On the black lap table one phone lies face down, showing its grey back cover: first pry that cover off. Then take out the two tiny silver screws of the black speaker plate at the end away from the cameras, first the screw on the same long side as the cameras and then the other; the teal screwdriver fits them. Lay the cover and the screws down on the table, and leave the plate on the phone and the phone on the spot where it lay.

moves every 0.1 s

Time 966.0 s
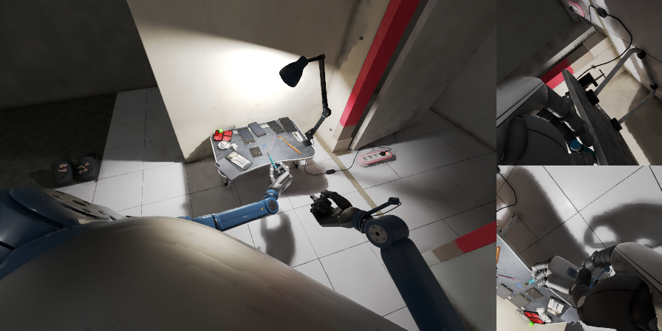C549 R569661364443496582498600503000t546611635i541656673m507557591r486554583l469553578e628648205 L539713434472501596404500472005t521446676i534419678m509419678r486443585l470443577e447657312

L500497500r500499496l500499497
L500495500t502485495i498508497r499499496l500499497
L499487500l500499497
L499477499r499498498l500499498
L496468497496500499500
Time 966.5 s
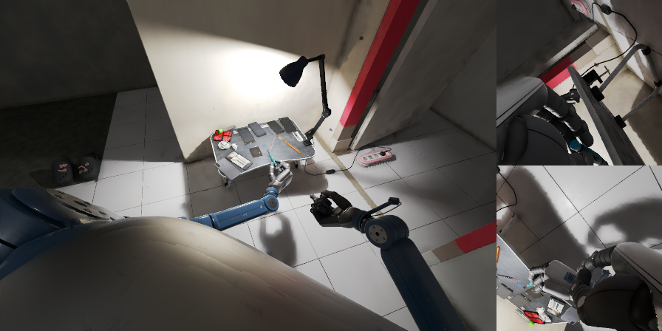C549 R564659359446496584498600503000t546611635i541656673m507557591r486554583l469553578e617647199 L535705431475502597403499475005t521445676i534419678m509419678r486441580l469441573e437656311

L492460493491501497500
L487460491488502496500r500498499e473505478
L486466492487502495500e474501488
L486471493487501495500
L485473494487501496500
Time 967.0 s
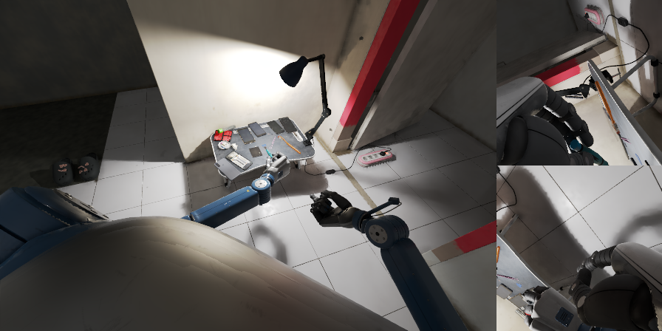C549 R564659359446496584498600503000t546611635i541656673m507557591r486554583l469553578e617647199 L529689426479527594402501478005t521445676i534419678m509419678r486439580l469441572e422656305

L484474494486502495500
L483474495484502495500
L483475496483502495500
L482476498483501496500
L481477500483501496500
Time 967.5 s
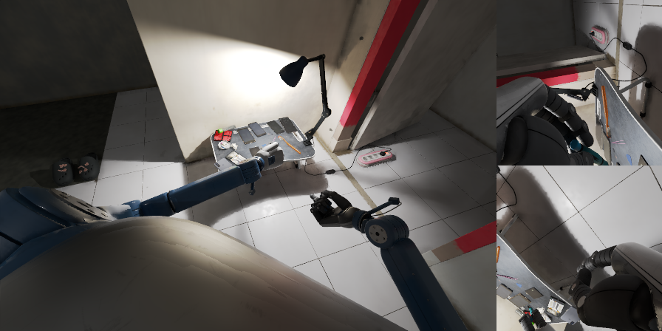C549 R564659359446496584498600503000t546611635i541656673m507557591r486554583l469553578e618647199 L520677423486554583402503482005t521445676i534419678m509419678r486439580l469441572e402643319

L481478501483502496500
L480480502482504497500
L480482503482505497500
R497500501 L480484505483505498500
R485506509502499502500 L480486506483506499500
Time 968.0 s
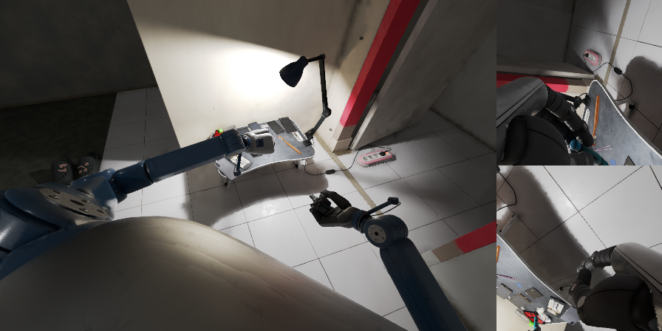C549 R563659360446496584498600504000t546611635i541656673m507557591r486554583l469553578e617647200 L511668423496577564401503490005t521445676i534419678m509419678r486439580l469441572e387622335

R472511516504498503500 L480488507483507500500
R466513519505498503500 L480490509483508500500
R466512519504498503500e478511519 L481492509484509500500
R466513519504498504500e480509520 L482493510484509500500
R467512519504498503500 L483495511484509501500
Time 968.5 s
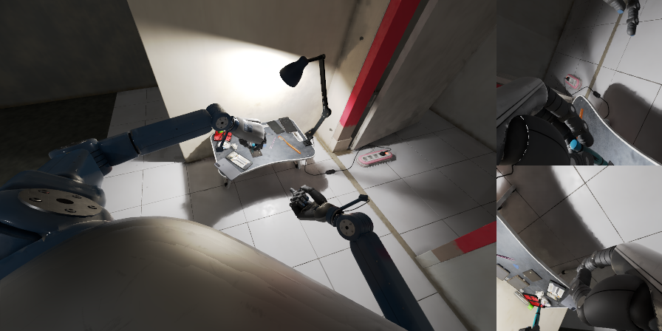C549 R550668374440485579490599512000t546611635i541656673m507557591r486554583l469553578e616655214 L506666428503592540400502503005t521445676i534419678m509419678r486439580l469441572e386604345

R466513519504498503500 L484496511485509501500
R466512519504498503500 L486496511485509501500
R466513519504498503500 L487498511485510501500
R466513519504497503500e482503524 L488499510486511502500t501486496m500507497l500499500
R466513520504498503500e483502526 L488502509488512503500
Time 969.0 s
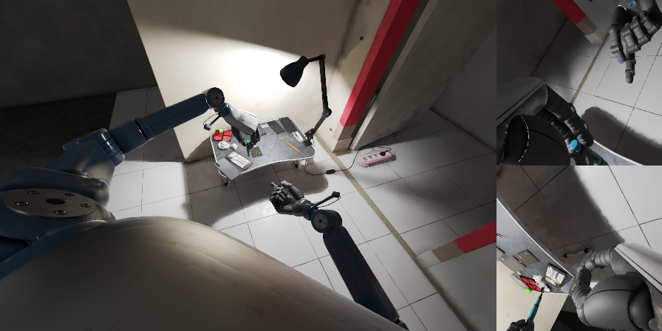C549 R531675385438474574483597520000t546611635i541656673m507557591r486554583l469553578e605658225 L500666431508599515403504523005t521446676i534419678m509419678r486439579l469440572e393601352

R467512520504498503500 L490503508489513503500
R466513519503498503500 L492504507490514503500
R467512519503498503500 L494504506492514503500
R466511520503498503500 L495506503495515503500
R466510520503498502500 L496507501496516503500
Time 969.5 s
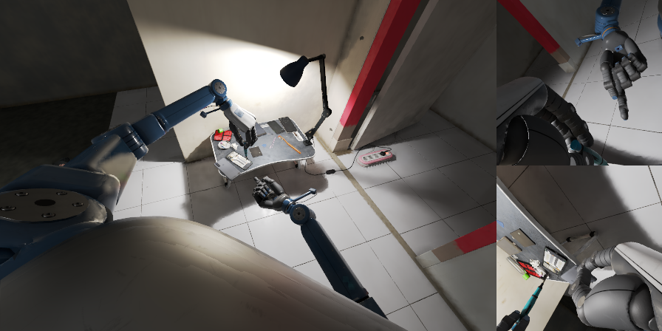C550 R508684392439464571477593527000t546611635i541656673m507557591r486554583l469553578e585662233 L493672429508600499414508551005t521446677i534419678m509419678r486439579l468440572e402605360

R466508521502498502500e474497530 L497506500497517503500
R466507522e473496530 L497506499499517503500
R466504523e471494530 L497506498500517503500
R468501522e474492529 L497507498500517503500
R475501517e486491526 L498506498500517503500
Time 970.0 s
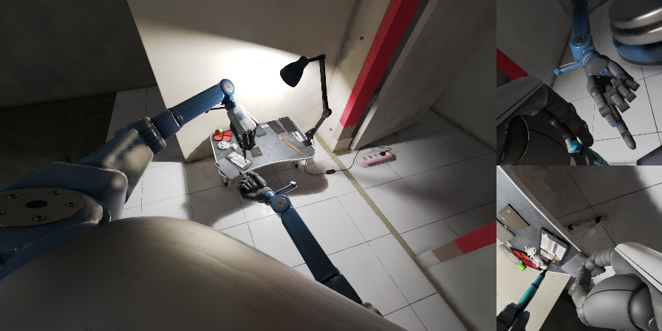C550 R489688403437462568474592528000t546611635i541656673m507557591r486554583l469553578e571661248 L490677428507600495434508574005t521446677i534419678m509419678r486439579l468440572e415605363

R484501512e498491522 L498506498500516503500
Re503493514 L498504499500512502500
L498502499500508502500
hold
L499500499
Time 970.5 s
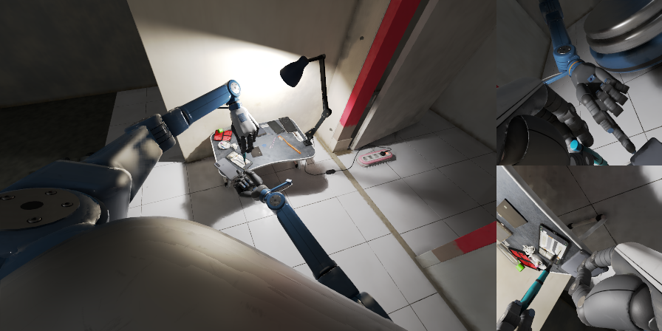C550 R486689405437463569475593527000t546611635i541656673m507557591r486554583l469553578e571659254 L490679427505600494447507584005t521446677i534419678m509419678r486439579l468440572e422604366

R500498500
hold
L500498499500500501500
hold
L501500500500500501500
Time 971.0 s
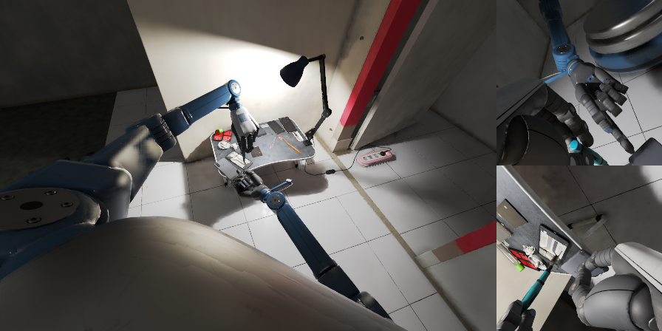C550 R486689405437463569475593527000t546611635i541656673m507557591r486554583l469553578e571658254 L489679428503600494447507584005t521446677i534419678m509419678r486439579l468440572e423604366

L502504500501500503500
L502506500501500503500
L500506501
R500498499501500500500 L499505501
L499503500
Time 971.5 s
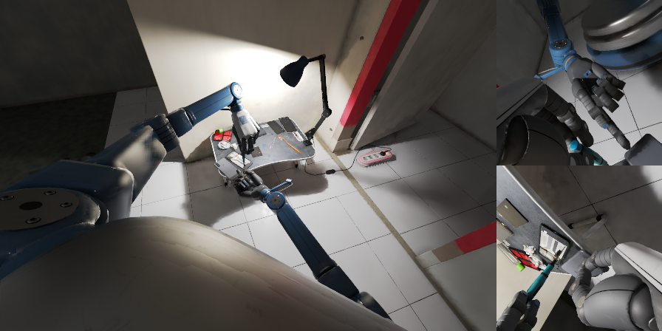C550 R486689405437463568475593528000t546611635i541656673m507557591r486554583l469553578e571658254 L490683428501600494447505584005t521446677i534419678m509419678r486439579l468440572e426604366

hold
L499499500
hold
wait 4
L501497499
hold
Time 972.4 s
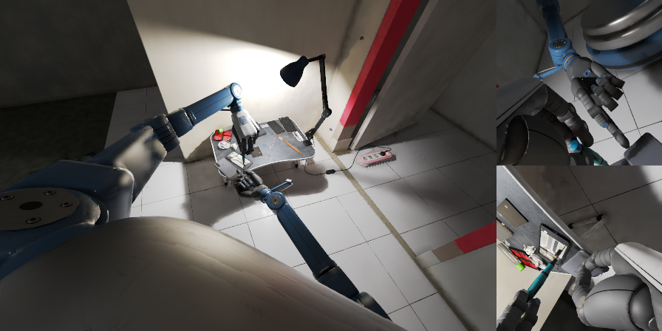C550 R486689405437463568475593528000t546611635i541656673m507557591r486554583l469553578e571659254 L489683429500600495447505584005t521446677i534419678m509419678r486439579l468440572e426604366

hold
hold
L500499498
L501499498
L501500499
hold
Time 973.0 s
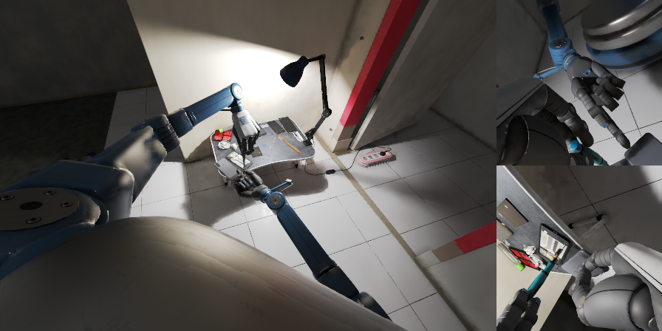C550 R486689405437463568475593528000t546611635i541656673m507557591r486554583l469553578e571659254 L490683428500600495447505584005t521446677i534419678m509419678r486439579l468440572e426605366

L500500499
L500500499
L500500499
L500500499
hold
Lt502486495m499508496
hold
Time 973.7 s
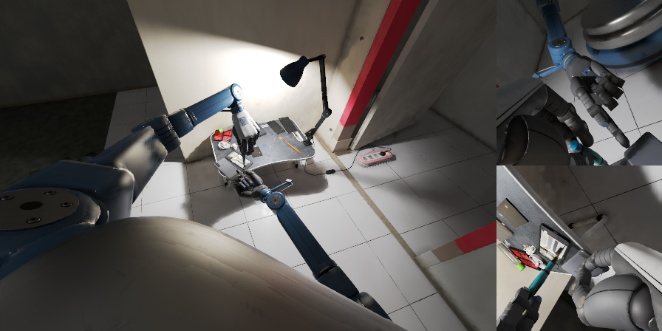C550 R486689405437463568475593528000t546611635i541656673m507557591r486554583l469553578e571659254 L490684428501600495447505584005t521446677i534420678m509419677r486439579l468440572e426605366

hold
L499499499500488500500
L499499498500476500500
L497499498500465500500e454512482
L498499497501459499500
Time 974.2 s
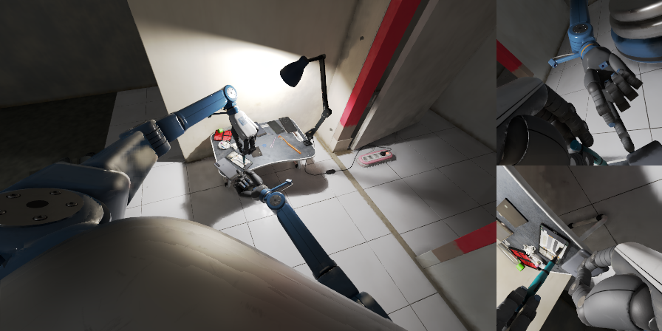C550 R486689405437463568475593528000t546611635i541656673m507557591r486554583l469553578e571659254 L490684428500600495423504564005t521446676i534420678m508419677r486439579l468440572e415608362

R500499499 L498499497501456499500
L499499496501458498500e447506472
L499498497501474497500e466502482
R500498500 L500498498501491497500
hold
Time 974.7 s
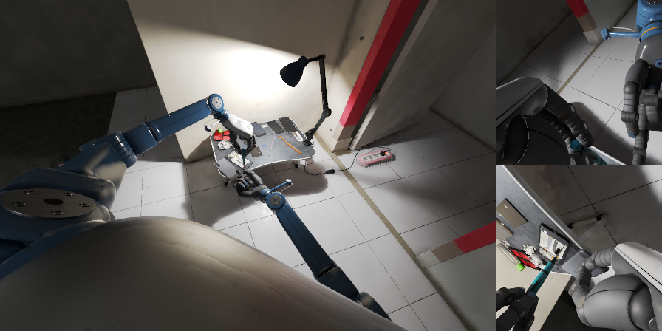C550 R487687406438463569475593528000t546611635i541656673m507557591r486554583l469553578e570658253 L491683428503600497401503515005t521446676i534420678m508420677r486439579l468440572e394608354

L500499499
hold
L500498499
L500497499
R500498499 L500496499
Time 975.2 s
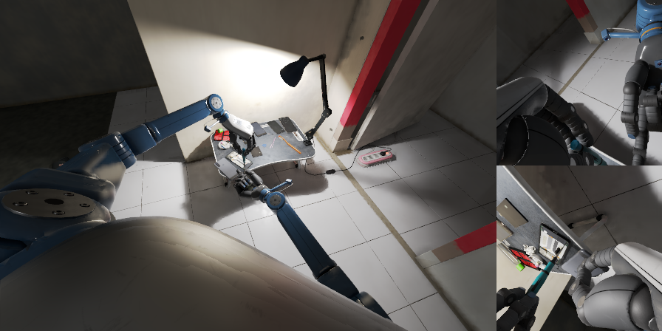C550 R487687406438463569475593528000t546611635i541656673m507557591r486554583l469553578e570657253 L491682428504600497401504515005t521446676i534420678m508420677r486439579l468440572e394608353

L500495499500499500500
L500496499
hold
hold
L499499500
L498499500
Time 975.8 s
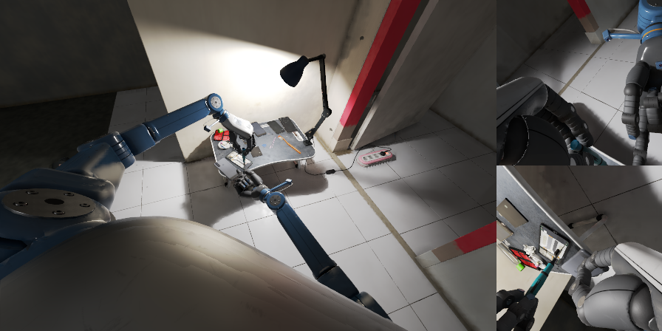C550 R487687406438463569475593528000t546611635i541656673m507557591r486554583l469553578e570657253 L491682428504600497401504515005t521446676i534420678m508420677r486439579l468440572e393608353

hold
L500499499
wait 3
L500499499
L500500499t501486496m500506498
L500501500
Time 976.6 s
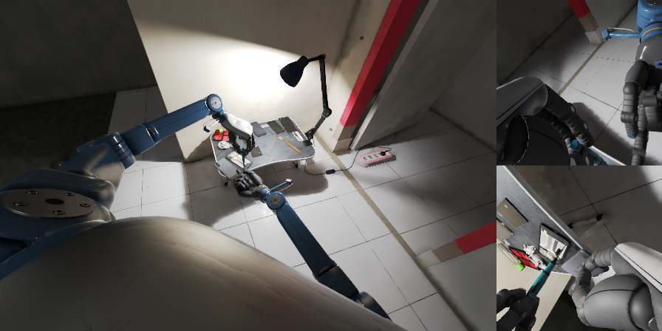C550 R487687406438463569475593528000t546611635i541656673m507557591r486554583l469553578e570657253 L490682428504600497401504515005t521446676i534420678m508419677r486439579l468440572e393608353

L500501500
L500501499
hold
L500501499
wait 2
L500501498500495500500
